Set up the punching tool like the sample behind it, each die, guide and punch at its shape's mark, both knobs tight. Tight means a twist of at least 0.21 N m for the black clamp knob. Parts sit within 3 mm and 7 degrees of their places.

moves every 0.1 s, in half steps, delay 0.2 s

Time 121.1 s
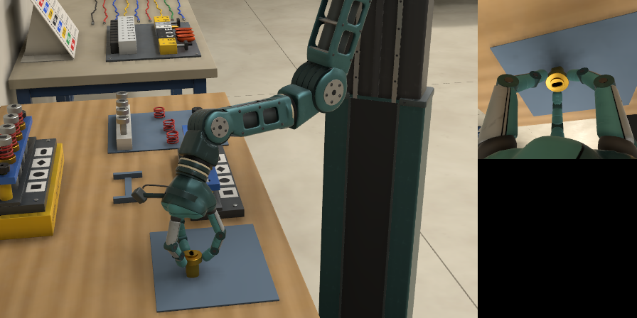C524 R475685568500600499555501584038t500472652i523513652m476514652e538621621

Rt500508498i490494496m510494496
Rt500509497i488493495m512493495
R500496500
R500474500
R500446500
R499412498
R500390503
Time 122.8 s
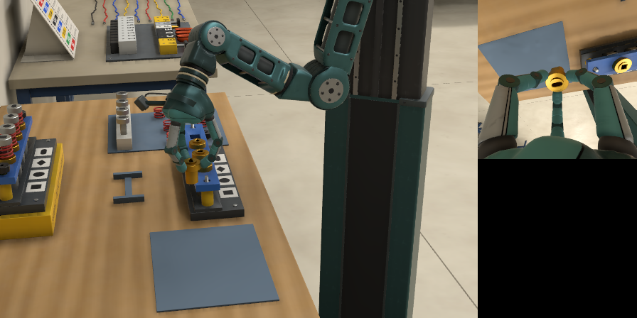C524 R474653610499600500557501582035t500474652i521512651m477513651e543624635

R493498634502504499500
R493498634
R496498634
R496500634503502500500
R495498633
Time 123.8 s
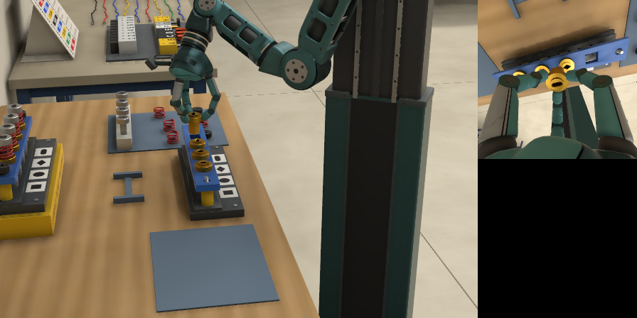C524 R471654679500600500560500580035t500474652i521512651m477513651e533619658

R499538569500502500500
R500540534
R501530507
R500516500503500500500
R500506497
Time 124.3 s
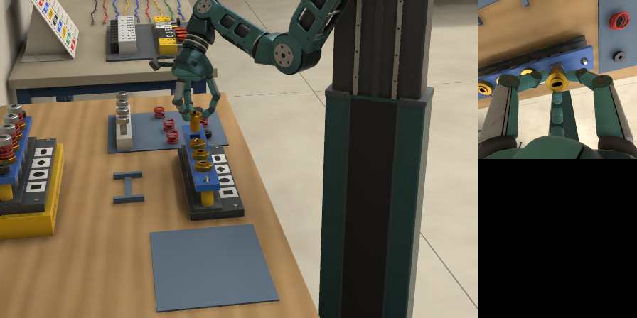C524 R470662695500600500561500579035t500474652i521512651m477513651e530615666

hold
R500500500
hold
hold
hold
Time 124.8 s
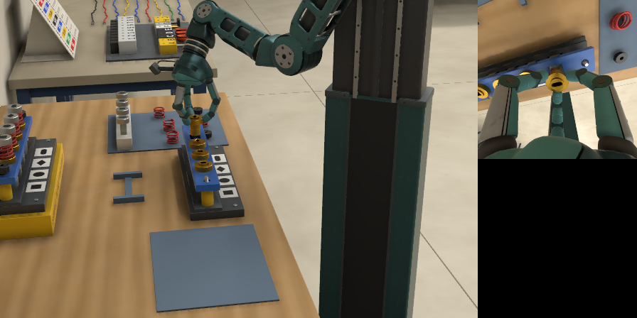C524 R470663694500600500561499579035t500474652i521512651m477513651e530615665

R500498497498500501500
R500500497497498503500
R499504498497498503500
R500506500
R500508500
R502510499
R502510499
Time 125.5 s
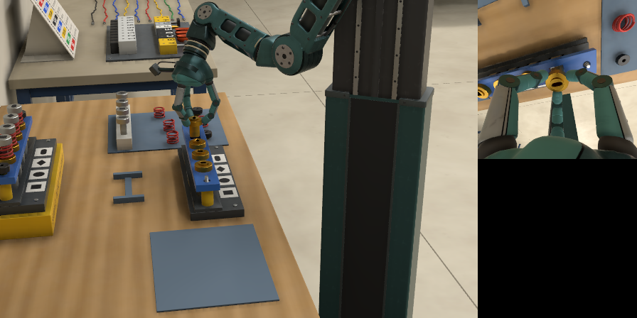C524 R470665694499600499560502580035t500474652i521512651m477513651e530615665

R500508500t500509496m510494496
R500508500
R500508500
R500510500
R500508500
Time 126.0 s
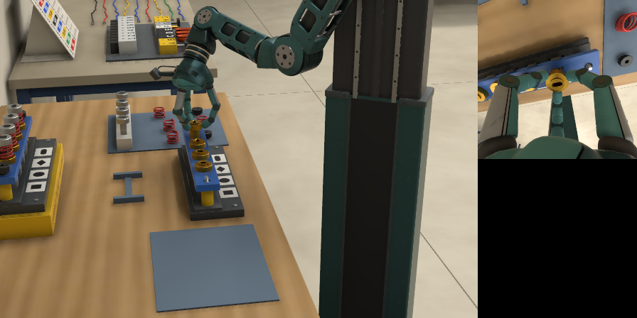C524 R470667694499600499560502580035t500474651i521512651m477513651e531616665

R500508500
R500508500
R500510500
R500510500
R502508499
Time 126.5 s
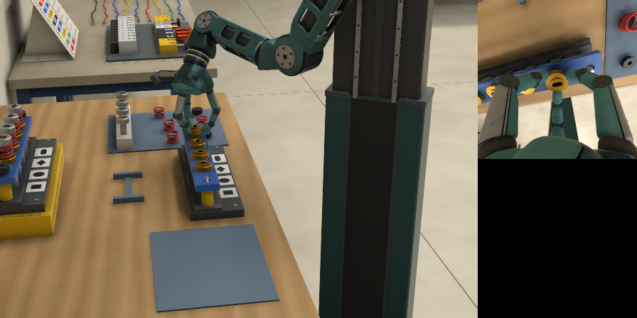C524 R470670694499600499560502580035t500474651i521512651m477513651e531616665

R502508499
R500506500
hold
R500500500
hold
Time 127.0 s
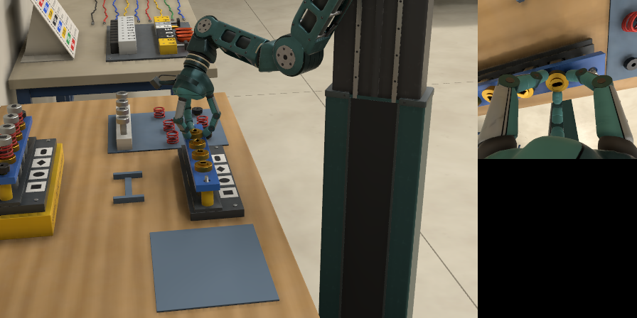C524 R470672694499600499560502580035t500474651i521512651m477513651e531616665

hold
Rt500504498i495497498m505497498
Rt500499500i499500500m501500500
R500498500i501500500m499500500
R500494500t500499500i501501500m499501500
R500484500t500498500i502501500m498501500
R500470500502500499500m498501500
R502460499i503502500
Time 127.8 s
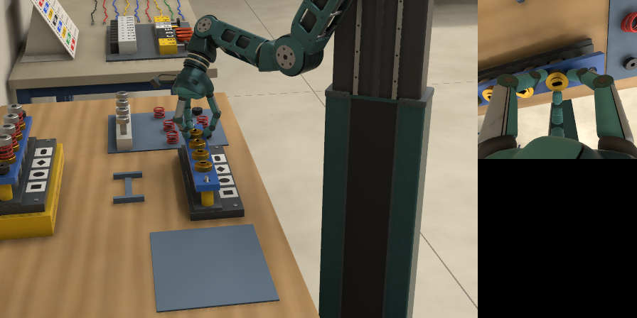C524 R470671694499600499560502580039t500472651i523513652m475514652e531616665

R500458500t500498500i503502500
R500472500t500498501m499501501
R500488500t500498501i502501501
Rm499501501
Rt500499500
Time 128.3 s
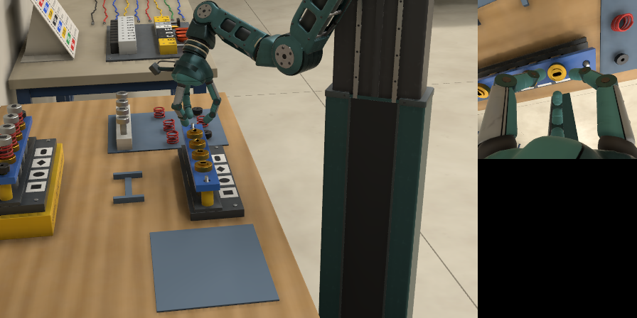C524 R470663694499600500560501580045t500469652i527515652m473515652e530615665

B499500501
B492500506
B478500516
B462499528
B449498537
B441498542
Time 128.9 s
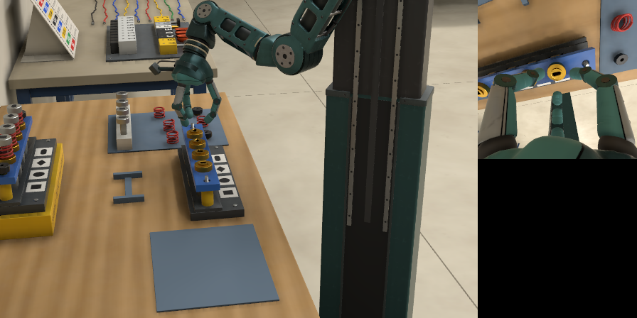C524 R471663695500600500558500581047t500468652i528516653m472516653e533615671

R502500506500498500500 B439498542
B443498541
B453498535
R496500493 B466499525
R498500494 B482499512
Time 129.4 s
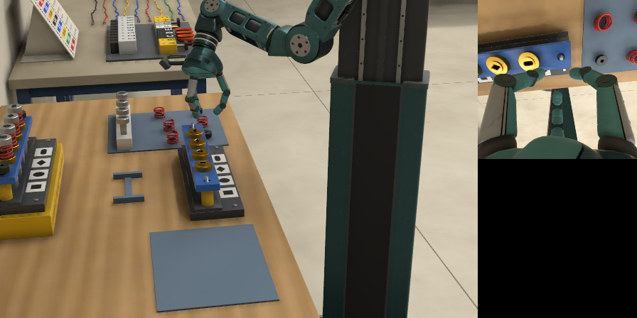C524 R476663710500600500545501589047t500468652i528516653m472516653e540615693

B489500502
B481500496
R500500497500502500500 B465500493
B453500493
B450500492
